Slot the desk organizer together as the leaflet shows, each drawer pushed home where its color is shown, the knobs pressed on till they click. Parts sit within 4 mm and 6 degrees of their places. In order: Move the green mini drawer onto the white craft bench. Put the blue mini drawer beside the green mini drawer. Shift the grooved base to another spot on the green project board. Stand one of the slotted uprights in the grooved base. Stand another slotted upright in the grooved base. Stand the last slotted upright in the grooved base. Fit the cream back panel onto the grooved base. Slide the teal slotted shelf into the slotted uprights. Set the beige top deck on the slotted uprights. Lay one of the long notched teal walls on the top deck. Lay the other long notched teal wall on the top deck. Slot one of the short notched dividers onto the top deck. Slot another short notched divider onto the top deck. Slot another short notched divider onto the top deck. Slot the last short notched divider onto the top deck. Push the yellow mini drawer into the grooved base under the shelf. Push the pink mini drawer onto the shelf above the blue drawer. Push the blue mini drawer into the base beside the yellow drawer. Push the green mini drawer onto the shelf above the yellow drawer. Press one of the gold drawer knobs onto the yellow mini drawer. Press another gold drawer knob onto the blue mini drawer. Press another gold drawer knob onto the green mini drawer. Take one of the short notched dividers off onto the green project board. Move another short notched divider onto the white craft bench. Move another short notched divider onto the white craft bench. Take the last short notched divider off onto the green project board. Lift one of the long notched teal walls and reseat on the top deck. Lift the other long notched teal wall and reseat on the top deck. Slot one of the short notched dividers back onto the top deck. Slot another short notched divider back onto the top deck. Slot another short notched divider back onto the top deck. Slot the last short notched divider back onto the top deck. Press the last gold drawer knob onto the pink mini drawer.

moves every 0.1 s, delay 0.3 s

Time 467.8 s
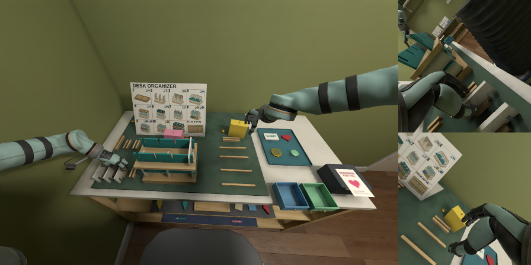C547 R552600349491600500506500600050t513508605i518570606m503570606e599514283 L408640325501600500400501507025t513480604i518442605m503442605e371555271

Lt500497500i500502500m500503500
Lt500495500i500504500m500506500
Li500504500
Lt499496500i500504500m500506500
Lt499496500i500505500m500506500
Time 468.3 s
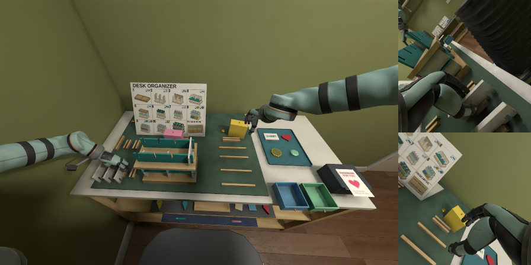C547 R552600349491600500506500600050t513508605i518570606m503570606e599514283 L408641325501600501400501507022t513478604i518443605m503443606e371556271

Lt500496500m500506500
Lt500496500i500505500m500506500
Lt500496500i500505500m500506500
Lt500495500i500505500
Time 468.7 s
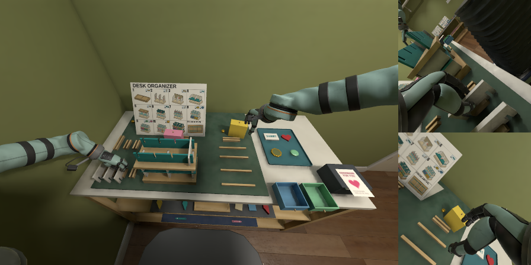C547 R552600349491600500506500600050t513508605i518570606m503570606e599514283 L408641325501600501400501507011t513473604i518449605m503451606e371556271

Lt500501500i500505500m500501499
Lt500497499i500503500m501503498
Lt501492498i500503499m501505498
Lt501486496i499505497m500506498
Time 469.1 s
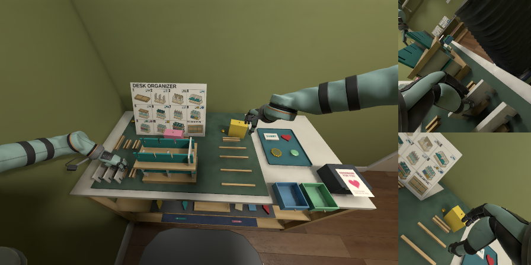C547 R552600349491600500506500600050t513508605i518570606m503570606e599514283 L408641325501600501400501507003t513471605i518454606m503455607e371556271

Lt501485494i499506496m500506497
Lt501486495
Lt501486495i500507497m501507497
L501496499
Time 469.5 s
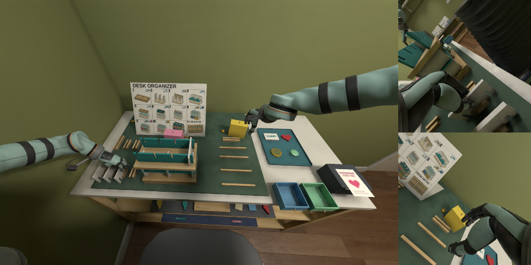C547 R552600349491600500506500600050t513508605i518570606m503570606e599514283 L408641325501600501400501507002t513470605i518455605m503456606e371556271

L501493499
L501490499
L501486499
L501478498
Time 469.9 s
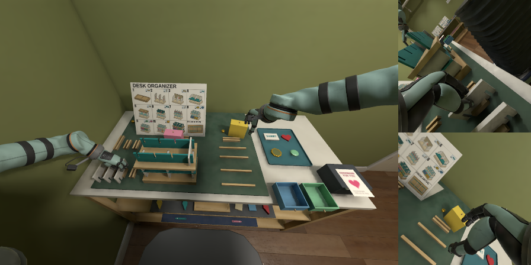C547 R552600349491600500506500600050t513508605i518570606m503570606e599514283 L408640325501600501400501507001t513469604i518456605m503456606e371555271

L500471498
L500465498
L500460499
L501457500
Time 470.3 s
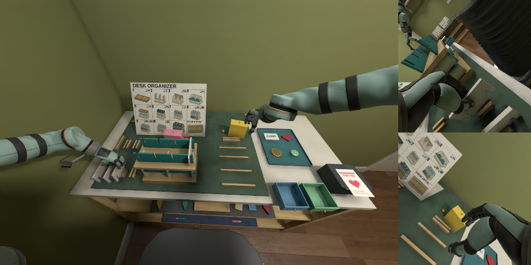C547 R552600349491600500506500600050t513508605i518570606m503570606e599514283 L408633325501600501400501507001t513469604i518455605m504456606e370552269

L501456500
L501456499
L502457499
L505458499
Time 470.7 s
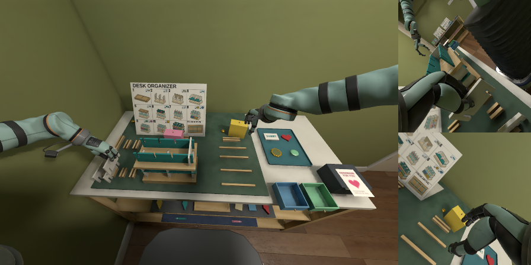C547 R552600349491600500506500600050t513508605i518570606m503570606e599514283 L408616325500600501400500507001t513469604i518455605m504456606e368543265

L508458500
L515462501
L522467502
L529475502
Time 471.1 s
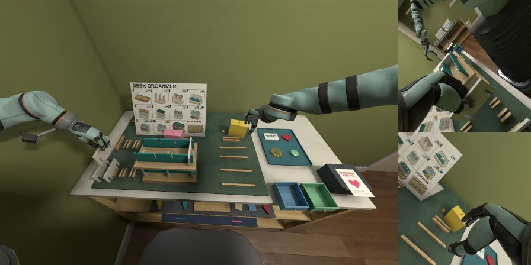C547 R552600349491600500506500600050t513508605i518570606m503570606e599514283 L409597325500600501400500506001t513469604i518455605m504456606e368536261

L536483501
L540490501
L542494500e508501520
L543496500e509501521
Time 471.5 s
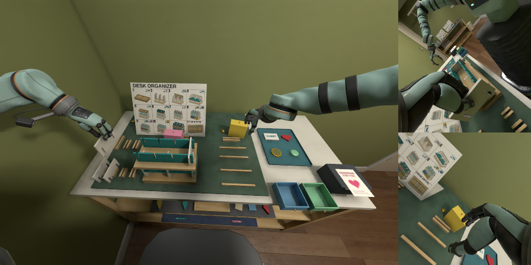C547 R552600349491600500506500600050t513508605i518570606m503570606e599514283 L419585326500600501400500507001t513469604i518455605m504456606e369534262

L544498499
L544499499
L543498500
L543499500t502486495i499507498m500508496
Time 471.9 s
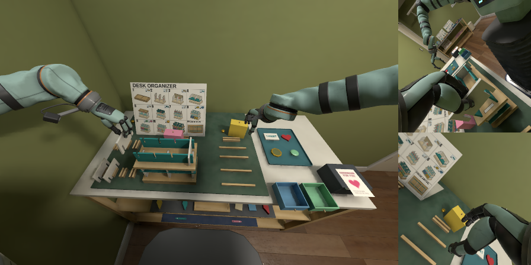C547 R552600349491600500506500600050t513508605i518570606m503570606e599514283 L438583326500600500400500507001t513469604i518455605m504456606e372534270

L542500500
L540500501
L536501501
L529504500
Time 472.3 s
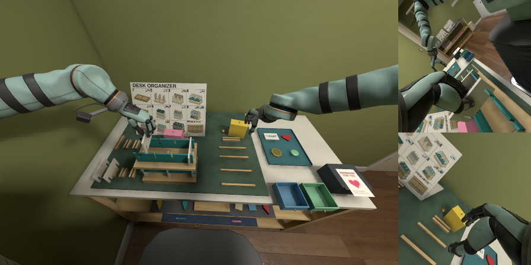C547 R551600349491600500506500600050t513508605i518570606m503570606e599514283 L457583326500600500400500507001t513469605i518455605m503457606e378536280

L521507499t500485495m501505497
L513509498
L507508499
L504505499
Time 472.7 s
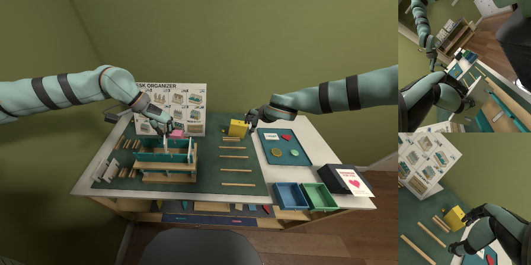C547 R551600349491600500506500600050t513508605i518570606m503570606e598514283 L471585326500600500400500507001t514470605i518455605m502458606e386537290

L502503499
L501501499
hold
hold
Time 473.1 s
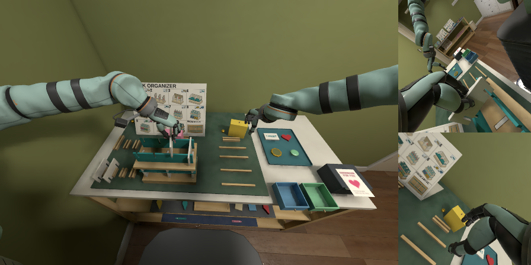C547 R551600349491600500506500600050t513508605i518570606m503570606e599514283 L474588326501600500400501507001t514469605i518455606m502457606e388539293

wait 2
Lt499486495i499508496m501506497
L499499498
hold
L500499499
hold
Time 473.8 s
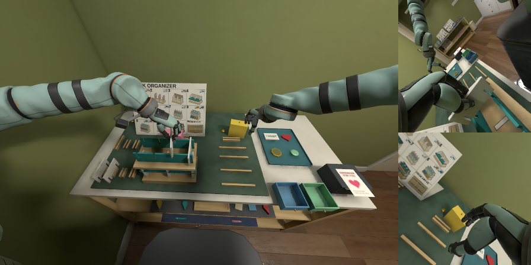C547 R551600349491600500506500600050t513508605i518570606m503570606e599514283 L474589326501600501400501507001t514469605i518455605m503457606e388540293

hold
L500499499500502500500
L499499499501504499500
L499499499501506498500
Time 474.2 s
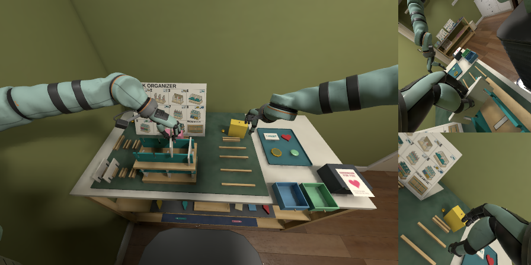C547 R551600349491600500506500600050t513508605i518570606m503570606e599514283 L474589326501600501400501507001t513469605i517455605m503457606e388540293

L499500499501507498500
L500500499501506498500
L500499499500506498500
L500499499500505498500
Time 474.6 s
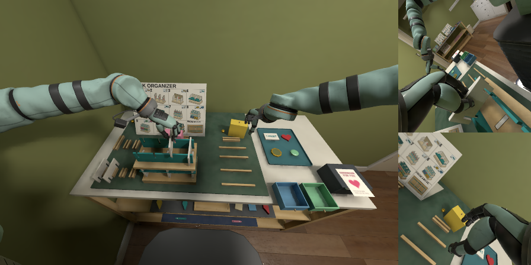C547 R551600349491600500506500600050t513508605i518570606m503570606e599514283 L474589326503600501401502514001t513469605i517455605m503457606e388541293

L500500499500504499500
L499501499500503499500
L499503499
L499504499t498486495i500508497
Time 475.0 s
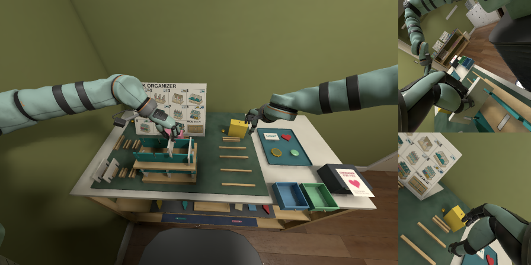C547 R551600349491600500506500600050t513508605i518570606m503570606e599514283 L474590326506600501403505522001t513469605i517455605m503457606e388542293

L500504499
L500504499
L500504499
L500504498
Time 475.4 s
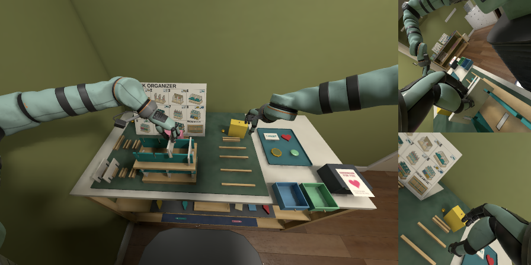C547 R551600349491600500506500600050t513508605i518570606m503570606e599514283 L474591327507600501403506524001t513469605i518455605m503457606e388543294

L501504498
L500504499
L500504499
L501504499
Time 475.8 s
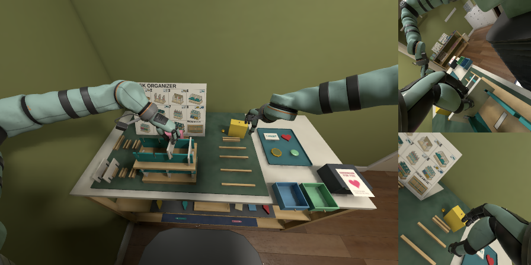C547 R551600349491600500506500600050t513508605i518570606m503570606e599514283 L474594326506600501403506524001t512469605i518455605m503457606e388545294

L501503499
hold
hold
hold
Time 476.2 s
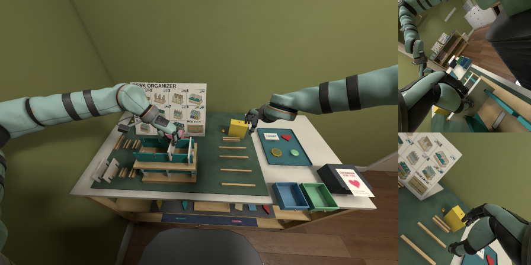C547 R551600349491600500506500600050t513508605i518570606m503570606e599514283 L474596327506600501403506524001t512469605i518455605m503457606e389546294

L500498499501499500500
L500499498501498500500
L500499498501497500500
L499499499501497500500
L500499499500498500500
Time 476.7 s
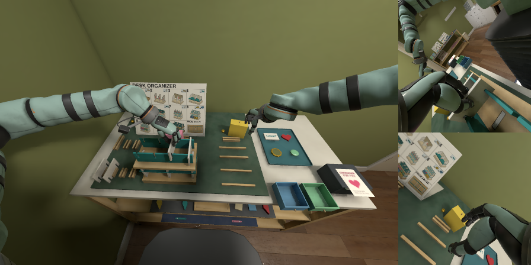C547 R551600349491600500506500600050t513508605i518570606m503570606e599514283 L474597327506600502403506523001t512469605i518455605m503457606e388546294

L500500499
L500501499
L500501499
L500501498
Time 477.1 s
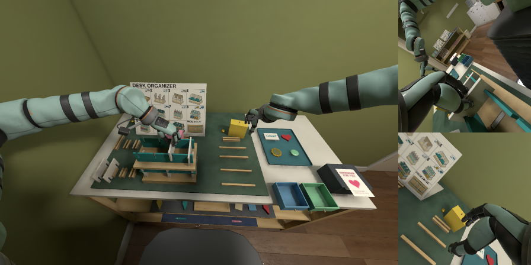C547 R551600349491600500506500600050t513508605i518570606m503570606e599514283 L474597327506600502402506519001t512469605i518455605m503457606e388546293

L500501498
L500501499
L500502499
L500503499
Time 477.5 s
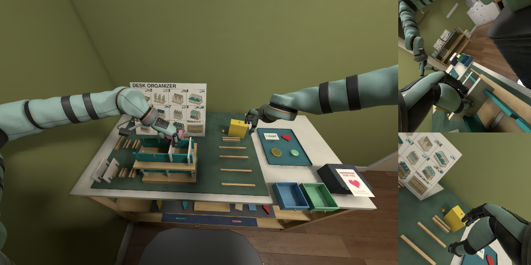C547 R551600349491600500506500600050t513508605i518570606m503570606e599514283 L474598326506600502402506519001t512469605i518455605m503457606e388546293

L500503499
L500503498
L500504498
L500504499
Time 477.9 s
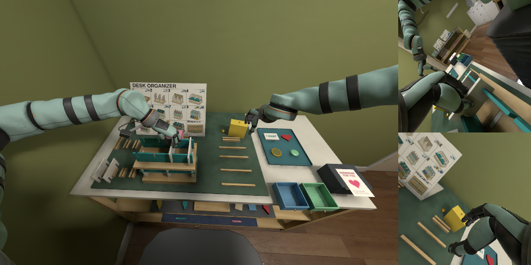C547 R551600349491600500506500600050t513508605i518570606m503570606e599514283 L474600327506600502402506519001t512469605i518455605m503457606e388547293

L500503499
L500503499
L500503499
L500502499
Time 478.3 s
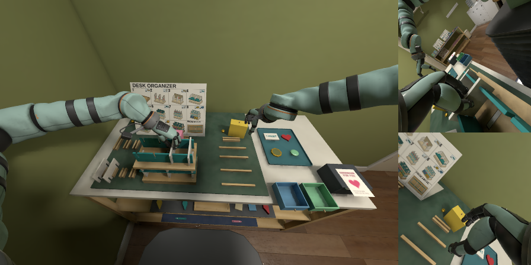C547 R551600349491600500506500600050t513508605i518570606m503570606e599514283 L474602326506600502402506519001t512469605i518455605m503457606e388548293

L500501499
L500501499t500486495m501508496
L500501499
L500501499
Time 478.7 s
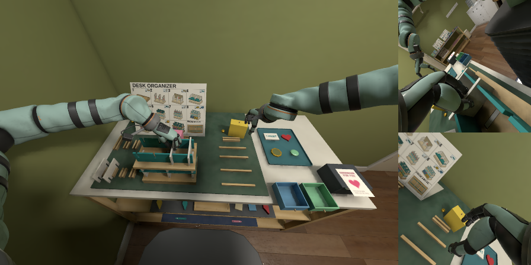C547 R551600349491600500506500600050t513508605i518570606m503570606e599514283 L474603326506600502402506519001t512469605i518455605m503457606e388549294

hold
L499501499
Le501498501
L500499499
hold
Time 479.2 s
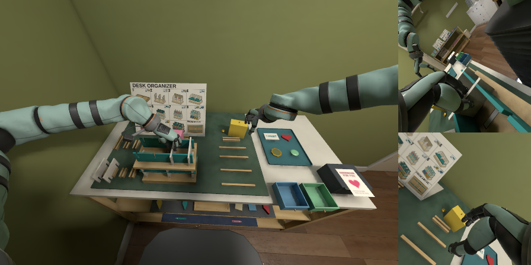C547 R551600349491600501506500600050t513508605i518570606m503570606e599514283 L474604327506600502402506519001t512469605i518455605m502457606e388550294

hold
L500499499
hold
hold
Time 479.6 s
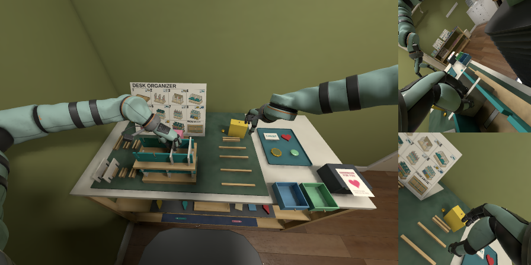C547 R551600349491600500506500600050t513508605i518570606m503570606e598514283 L474604327506600502402506519001t513469605i518455605m502457606e388549294

Lt499489496i499506498m501506497
Lt500496499i500502499m501502499
Lt500501500i500499500m500499500
Lt500501500
Lt500502500i500498500m500498500
Lt500502500i500498500m500498500
Lt500505500i500494500m500493500
Lt500510499i500489500m500489499
Lt500507500i500491500m501489499
Lt500504500
hold
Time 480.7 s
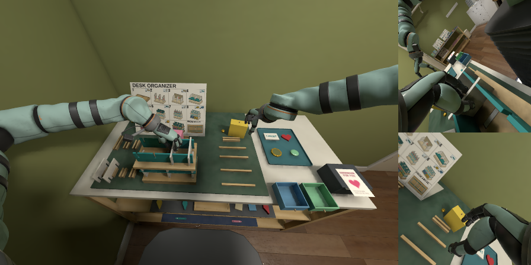C547 R551600349491600500506500600050t513508605i518570606m503570606e599514283 L474604327506600502402506519009t512473605i518451605m502453606e388549294

Lm501499500
hold
hold
L500496499
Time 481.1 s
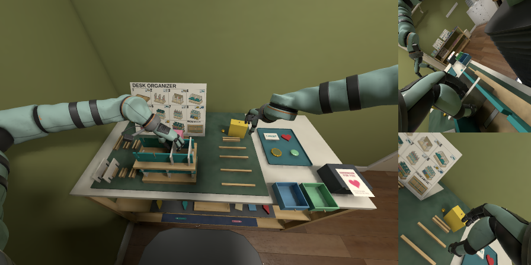C547 R551600349491600500506500600050t513508605i518570606m503570606e599514283 L474604327506600502402506519025t512480605i518442605m503442605e388549294

L500492499
L499487499
L497482499
L490479498500499500500
L481478497
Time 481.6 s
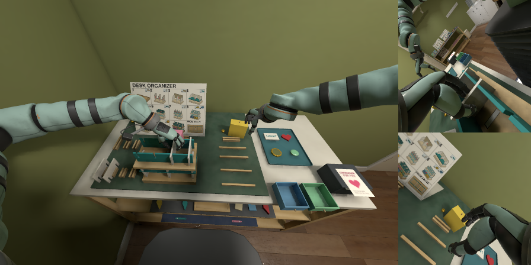C547 R551600349491600500506500600050t513508605i518570606m503570606e599514283 L474603327506600502402506519025t512480605i518442605m504442605e388548294

L471482497500499501500
L462488498500498501500
L456494498499498501500
L452498497499498502500
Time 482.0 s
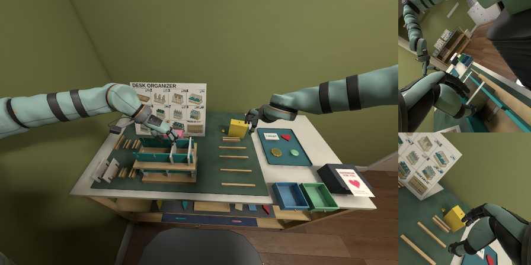C547 R551600349491600500506500600050t513508605i518570606m503570606e598514283 L467594326506600503402506518025t512480605i518442605m504442605e384544290

L452499497499498502500
L453498497499498501500
L452497498499497502500
L451497498
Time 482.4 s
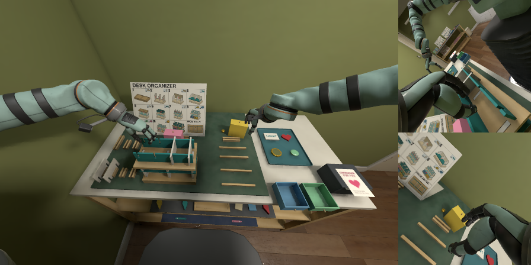C547 R552600349491600500506500600050t513508605i518570606m503570606e599514283 L448592326504600502401504515025t512480605i518442605m504442605e376540279

L452499497499498502500
L452501497499498502500
L453504497500498502500
L456508497500498502500
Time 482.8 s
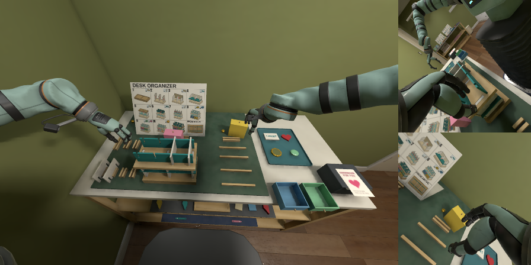C547 R552600349491600500506500600050t513508605i518570606m503570606e599514283 L426591326503600502401503511025t512480605i518442605m504442605e370537267

L462517498499498501500
L469526499
L477534499500499502500
L485540499
